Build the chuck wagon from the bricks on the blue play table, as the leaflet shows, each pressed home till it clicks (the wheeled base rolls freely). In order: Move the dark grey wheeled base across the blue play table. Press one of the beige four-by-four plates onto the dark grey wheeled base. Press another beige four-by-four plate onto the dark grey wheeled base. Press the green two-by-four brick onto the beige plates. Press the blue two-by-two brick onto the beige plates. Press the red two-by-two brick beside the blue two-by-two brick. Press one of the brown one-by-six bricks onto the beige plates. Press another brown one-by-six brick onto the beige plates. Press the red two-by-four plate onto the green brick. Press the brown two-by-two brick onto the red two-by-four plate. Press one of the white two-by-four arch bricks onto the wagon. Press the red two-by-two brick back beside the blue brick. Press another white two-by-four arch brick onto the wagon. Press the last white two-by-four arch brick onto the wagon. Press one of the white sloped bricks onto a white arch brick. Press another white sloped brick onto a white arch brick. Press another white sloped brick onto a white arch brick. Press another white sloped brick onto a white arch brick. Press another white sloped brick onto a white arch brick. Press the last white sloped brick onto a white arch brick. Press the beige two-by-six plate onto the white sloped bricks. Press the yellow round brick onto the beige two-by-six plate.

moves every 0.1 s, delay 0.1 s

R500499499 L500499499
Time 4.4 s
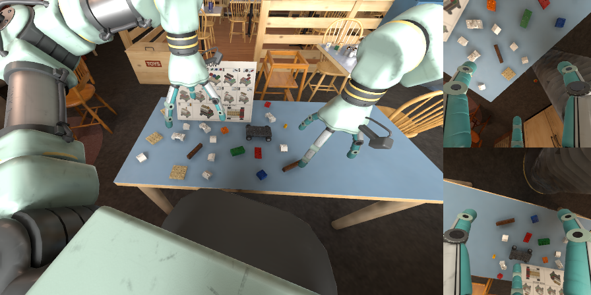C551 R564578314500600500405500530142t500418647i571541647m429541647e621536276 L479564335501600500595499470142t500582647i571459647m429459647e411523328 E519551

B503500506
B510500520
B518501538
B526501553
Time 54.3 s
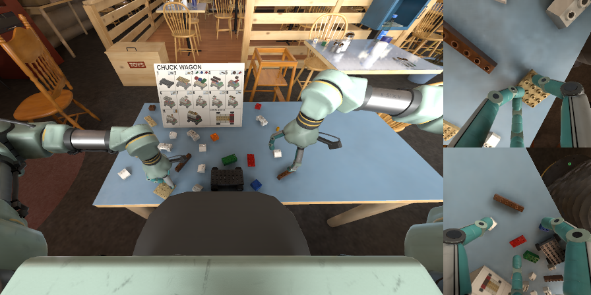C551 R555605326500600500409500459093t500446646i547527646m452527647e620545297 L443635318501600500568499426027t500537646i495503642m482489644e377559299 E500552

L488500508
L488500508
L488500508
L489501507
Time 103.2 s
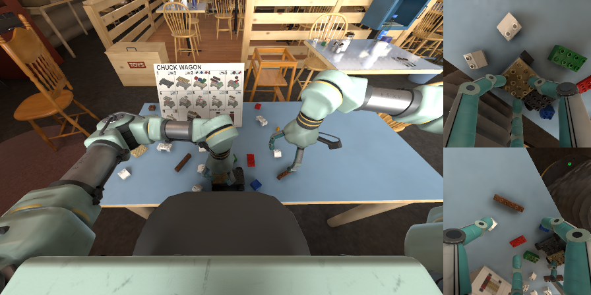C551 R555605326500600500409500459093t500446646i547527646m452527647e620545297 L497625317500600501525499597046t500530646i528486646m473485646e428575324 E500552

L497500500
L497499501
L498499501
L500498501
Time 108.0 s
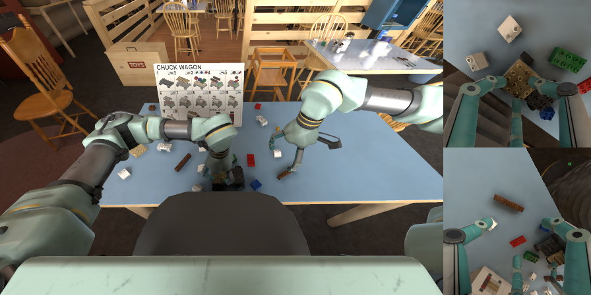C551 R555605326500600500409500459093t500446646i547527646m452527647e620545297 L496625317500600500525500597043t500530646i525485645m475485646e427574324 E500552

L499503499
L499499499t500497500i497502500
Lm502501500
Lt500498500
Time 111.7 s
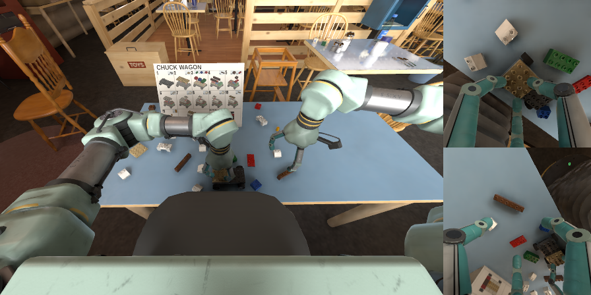C551 R555605326500600500409500459093t500446646i547527646m452527647e620545297 L497623319500600500525500597040t500527647i525485646m476486647e428573324 E500552

Lt500495500i496503500m504503500
Lt500495500i496503500m504503500
Lt500495500i496503500m504503500
Lt500495500i496502500m505502500
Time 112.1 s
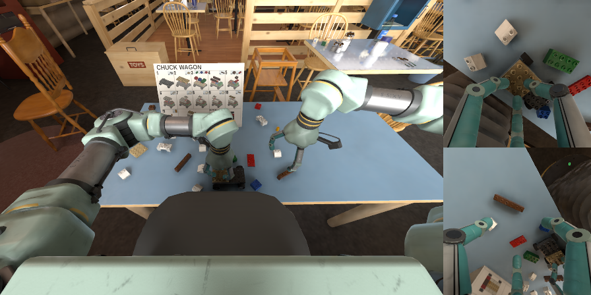C551 R555605326500600500409500459093t500446646i547527646m452527647e620545297 L497623319500600500525500597028t500521647i520488646m480489647e428573324 E500552

Lt500495500i496502500m505502500
Lt500495500i496502500m505502500
Lt500495500i496502500m505503500
Lt500495500i496502500m505503500
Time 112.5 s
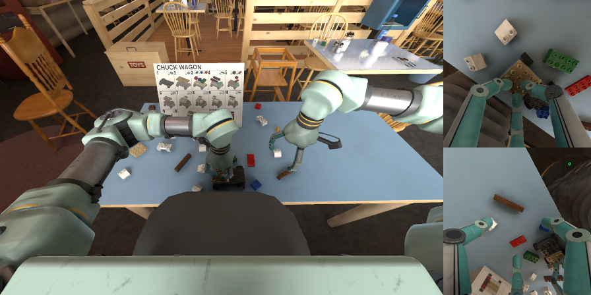C551 R555605326500600500409500459093t500446646i547527646m452527647e620545297 L497623319500600500525500597017t500515647i516491647m486492647e428573324 E500552

Lt500495500i496503500m505503500
Lt500495500i496503500m505503500
Lt500495500i496503500m505503500
Lt500495500i495502500m505503500
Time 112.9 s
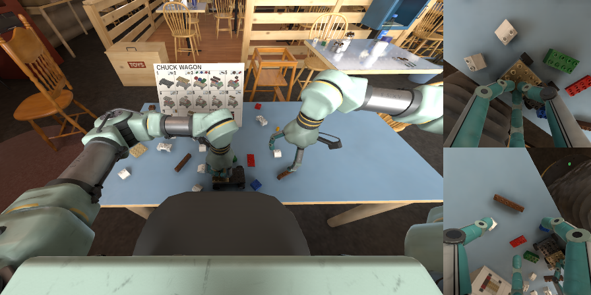C551 R555605326500600500409500459093t500446646i547527646m452527647e620545297 L497623319500600500525500597004t500508647i511494647m491495647e428573324 E500552

L500499500t500502500i498501500m500500499
L500500501m499500499
L500500502
L500501503
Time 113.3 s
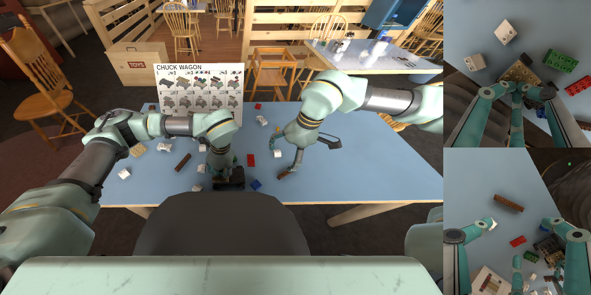C551 R555605326500600500409500459093t500446646i547527646m452527647e620545297 L497624319500600500525500597003t500509647i509495647m492495647e428573324 E500552

hold
L500500501
hold
hold
hold
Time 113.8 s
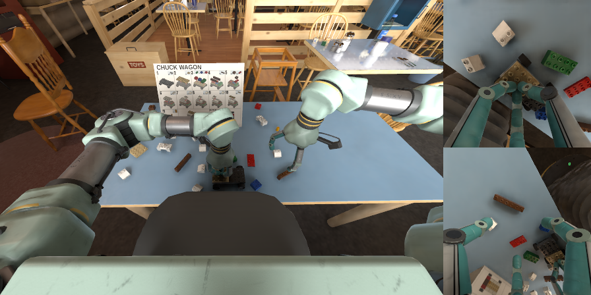C551 R555605326500600500409500459093t500446646i547527646m452527647e620545297 L497624320500600500525500597003t500510647i509495647m492495647e428573324 E500552

L499500500
hold
L499501500
L498501499
L498501499
L499501499
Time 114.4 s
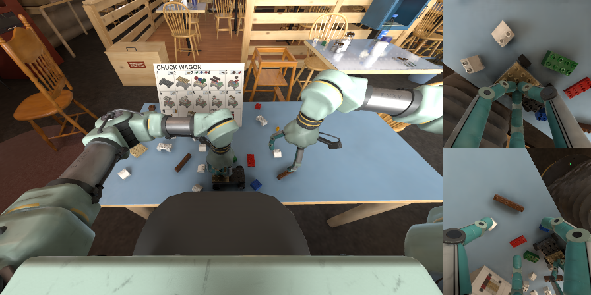C551 R555605326500600500409500459093t500446646i547527646m452527647e620545297 L497625321500600500525500597003t500510647i509495647m492495647e428573324 E500552

hold
L500501499
L499502499
L499503499
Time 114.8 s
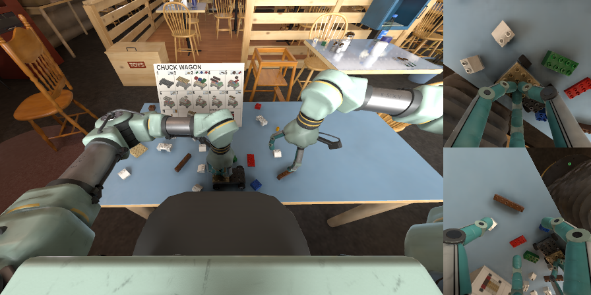C551 R555605326500600500409500459093t500446646i547527646m452527647e620545297 L497625321500600500525500597003t500510647i508495646m492495647e428573324 E500552

hold
L498504499
L498505499
hold
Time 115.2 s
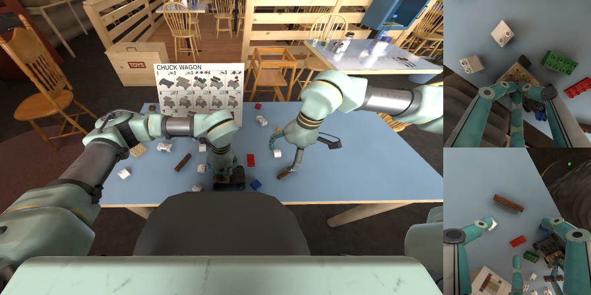C551 R555605326500600500409500459093t500446646i547527646m452527647e620545297 L497625321500600500525500597002t500509647i508495646m492495646e428573324 E500552

L498506499
L499506499
L499507499t500501500
L499508499i502500501m499499500
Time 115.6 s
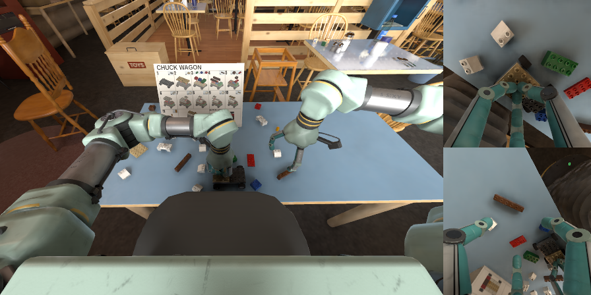C551 R555605326500600500409500459093t500446646i547527646m452527647e620545297 L497625321500600501525499597001t500509646i507495646m492496646e428574324 E500552

Li502500502
L498509499i503500502m499499501
L498510499t500501500i501501500m501501499
Lt500497499i497503498m506503497
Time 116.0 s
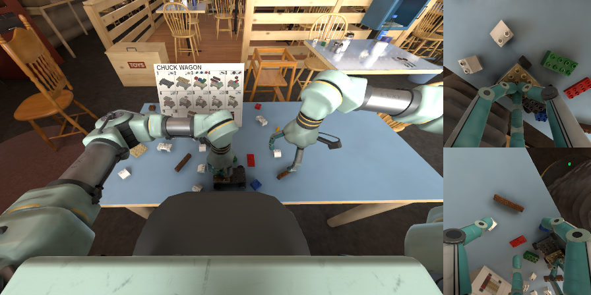C551 R555605326500600500409500459093t500446646i547527646m452527647e619545298 L497625321500600501525499597001t500508645i506495645m492495646e428574324 E500552

L498511499t500495498i494505497m508505496
L497511498t500493497i491507495m511506493
L497512497t500493497i490508494m512507493
L497512497t500497499i496505498m507504496
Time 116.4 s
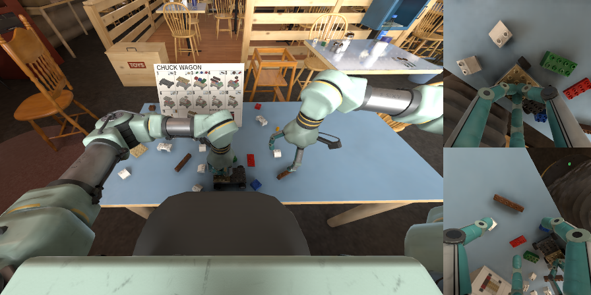C551 R555605326500600500409500459093t500446646i547527646m452527647e619545298 L498626322501600501525499597000t500506644i505495644m493496645e428574324 E500552

L498513497t500499500i498504499m505503497
hold
L498514497
L497515497
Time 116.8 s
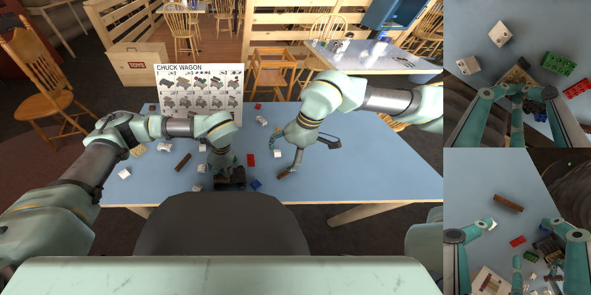C551 R555605326500600500409500459093t500446646i547527646m452527647e619545298 L498626322501600501525498597000t500506644i504495644m493496645e427574324 E500552

hold
L497516497
L497517497
hold
